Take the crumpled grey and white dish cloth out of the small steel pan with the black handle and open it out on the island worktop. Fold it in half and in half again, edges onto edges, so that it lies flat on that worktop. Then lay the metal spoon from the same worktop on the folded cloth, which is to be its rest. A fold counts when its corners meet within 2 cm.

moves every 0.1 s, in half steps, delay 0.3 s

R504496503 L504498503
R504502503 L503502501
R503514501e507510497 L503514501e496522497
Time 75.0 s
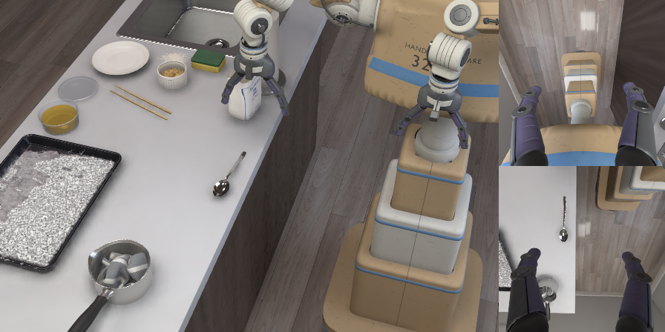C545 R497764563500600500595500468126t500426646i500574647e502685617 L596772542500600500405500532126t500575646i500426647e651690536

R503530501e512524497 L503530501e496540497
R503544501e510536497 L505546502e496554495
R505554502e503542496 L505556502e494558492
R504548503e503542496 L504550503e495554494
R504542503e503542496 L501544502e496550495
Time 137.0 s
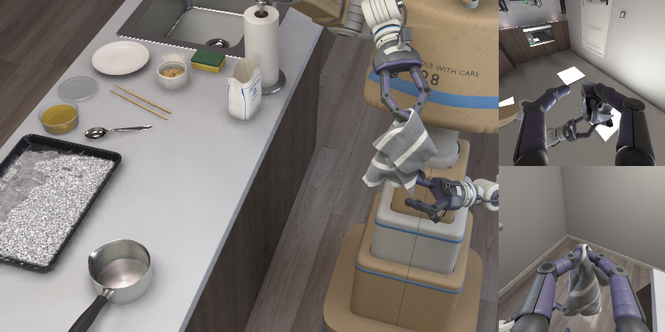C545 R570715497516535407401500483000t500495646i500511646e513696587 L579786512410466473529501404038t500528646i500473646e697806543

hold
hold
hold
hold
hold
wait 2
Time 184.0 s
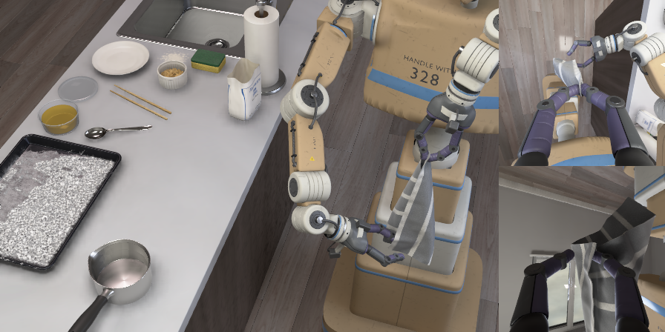C545 R577823501587550502497500600023t500480646i500520647e525759559 L586757512472596492407475526000t500504647i500492646e662685545

hold
hold
hold
hold
hold
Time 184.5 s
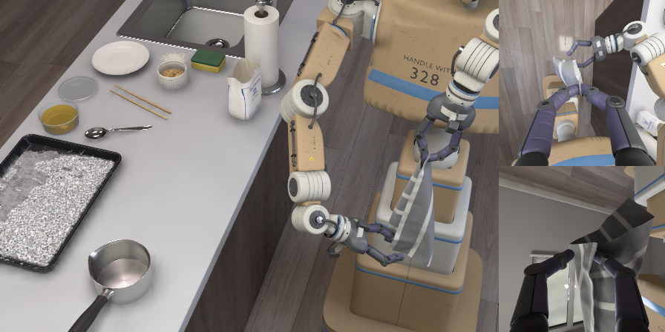C545 R577823501587550502497500600023t500480646i500520647e525759559 L586757512472596492407475526000t500504647i500492646e662685545

R501498506t500505500i500495500
R498498510
R498498510t500505500i500495500
R498498510t500505500i500495500
R496500511t500505500i500495500
R496500511t500505500i500495500
R500498509t500505500i500495500
Rt500505500i500495500
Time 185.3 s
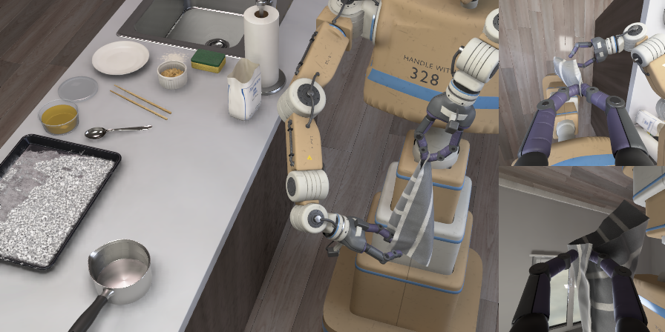C545 R576823503587550502497500600010t500487646i500514647e524759560 L586757512472596492407475526000t500504647i500492646e662685545

Rt500505500i500495500
Rt500505500i500494500
Rt500506499i500493499
Rt500508496i500489495
Rt500521489i500470483
Rt500531479i500457468
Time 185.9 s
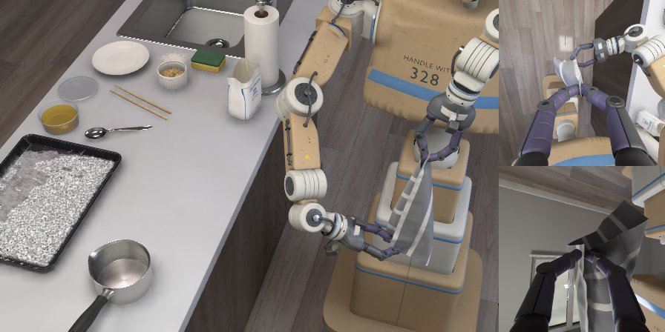C545 R576823504587550502497500600000t500492648i500509649e522759561 L586757512472596492407475526000t500504647i500492646e662685545

Rt500535476i500453462
Ri500453463
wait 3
R496498502498500501500 L500500504499502503500
R487500500495502503500 L495504509496502506500
R471502496487504504500 L491510513495502509500
R456502492480504505500 L486516518493504512500
R444502489475506508500 L481524520490506516500
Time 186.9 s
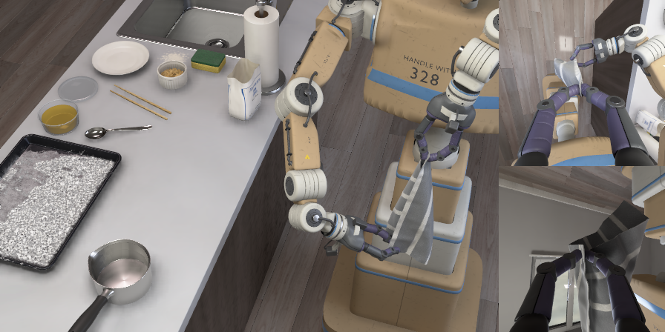C545 R575824503586550502497501600000t500493647i500509648e522759561 L586757512471595492407474527000t500504647i500492646e662685545

R434502487471508509500 L476530525490508520500
R427500486468510511500 L474534528489510523500
R424498485466508512500 L473534531487510524500
R427494486466508512500 L472532529487508524500
R430490489466510512500 L472532529487508524500
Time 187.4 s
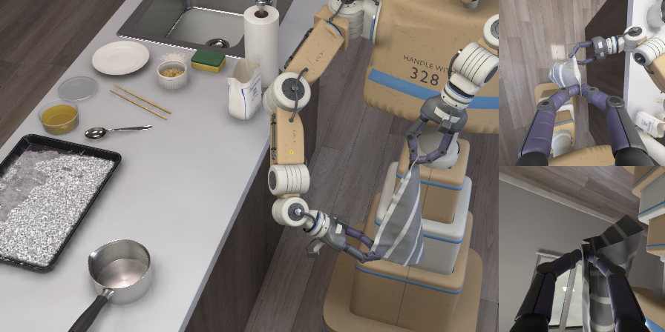C545 R563825500584554489501518598000t500493647i500509648e514758565 L581762516460591487412466532000t500504647i500492646e665685543

R433488490468510513500 L471534527487510524500
R430486489468510513500t500534477 L469534528487512524500
R432484488470508517500 L466534525487514524500
R436484491474508519500 L464532522487516524500
R433482490475508523500 L460530519485518525500
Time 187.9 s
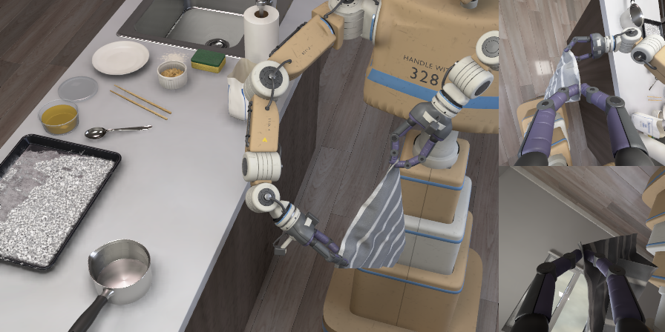C545 R541824495575556464506549587000t500494647i500509648e501755576 L571773524439577481425452545000t500504647i500491646e662689539

R433482490479510526500 L455530517484522523500
R433482490481510529500 L451528514484524521500e475570452
R431480491481510529500 L449528513484524523500e481586442
R433480490483510530500 L451528513484524523500e485592445
R437480493483510530500 L451528513484524523500e485596454
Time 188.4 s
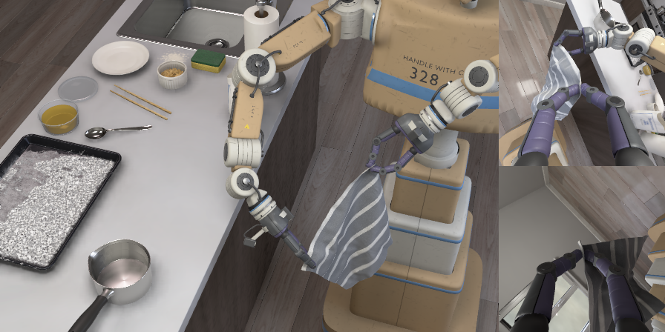C545 R525821492562558448501566575000t500494647i500509648e496752581 L561780528424563483442445560000t500504647i500491647e656698533

R435480498483512530500 L449528513484524523500e487604460
R435482502484512527500e483500528 L447528514484524523500e490614465
R432488510484514523500 L446526517486524522500e490618474
R431498522489516519500 L448524516490522520500e486610489
R427506533491518513500 L446522517494520520500
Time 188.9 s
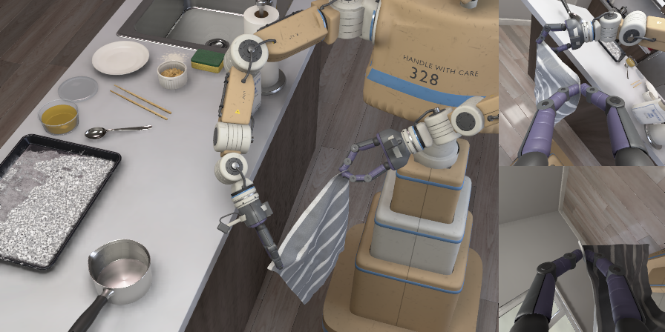C545 R504817489538562432488576563000t500494647i500509648e491745589 L545788532410544494469447579000t500504647i500491647e651726519

R425518543491522509500 L444522518498518519500e468592517
R426518549491524504500 L447514519500516518500
R433522554495526503500 L455516517501512515500
R443520552496528502500 L467512514502510513500e474560528
R453514549496530500500 L476508509501508511500e481554525
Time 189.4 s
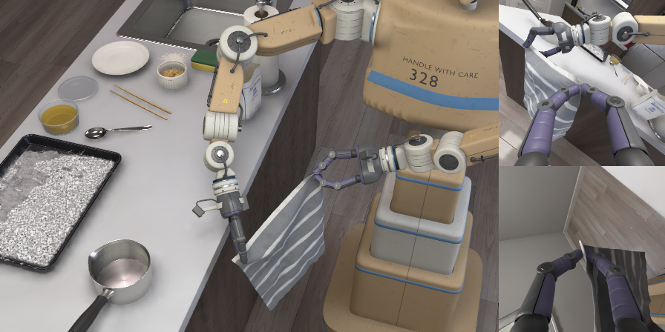C545 R484819496519559422487581558000t500494647i500509648e486748600 L530795536404528508492449586000t500504647i500491647e645749521

R467508542496526500500 L489504505501506506500e490538516
R479504535496522502500 L495502504e494524512
R489502523498516501500 L499500503501500502500e497518508
R494500516500510500500 Le496514506
R500498509500506500500
